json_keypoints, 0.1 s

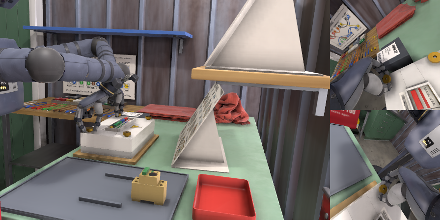R 434 -15 921, 0 0 -100, -94 -34 0, 21, tips 15 28 124, 24 64 125, 7 64 125, -10 40 66, -21 39 59. L 468 256 921, 0 0 -100, 2 -100 0, 22, tips 15 -28 125, 24 -65 125, 6 -65 126, -10 -40 66, -21 -39 60. Base. Camera 774 -968 1192, -8 98 -19, 99 9 5
{"right": {"points": [434.5, -15.2, 1041.5, 453.6, -7.8, 921.5, 415.1, -21.9, 921.5], "thumb": [15.1, 28.1, 124.4], "index": [23.7, 64.5, 125.2], "middle": [6.5, 63.6, 124.9], "ring": [-9.6, 40.1, 65.6], "little": [-21.3, 38.9, 59.2]}, "left": {"points": [468.4, 255.5, 1041.0, 468.8, 234.6, 921.0, 468.1, 276.6, 921.0], "thumb": [15.0, -27.8, 124.6], "index": [23.7, -65.0, 125.3], "middle": [6.4, -64.6, 125.7], "ring": [-9.7, -39.8, 65.8], "little": [-21.3, -39.3, 59.5]}, "base": [0.0, 0.0, 0.000]}

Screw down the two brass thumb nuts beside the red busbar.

{"right": {"points": [434.4, -15.7, 1041.4, 445.8, -11.6, 921.4, 423.5, -19.7, 921.4], "thumb": [16.1, 43.1, 120.4], "index": [22.9, 57.6, 123.6], "middle": [5.5, 57.8, 122.6], "ring": [-9.6, 39.8, 63.0], "little": [-20.3, 38.7, 56.6]}, "left": {"points": [468.4, 254.7, 1040.7, 468.1, 242.2, 920.7, 467.7, 267.5, 920.7], "thumb": [16.0, -38.8, 121.6], "index": [22.7, -60.0, 124.3], "middle": [6.4, -59.6, 123.7], "ring": [-9.7, -39.9, 62.8], "little": [-21.3, -39.3, 56.5]}, "base": [0.2, 0.0, 0.000]}
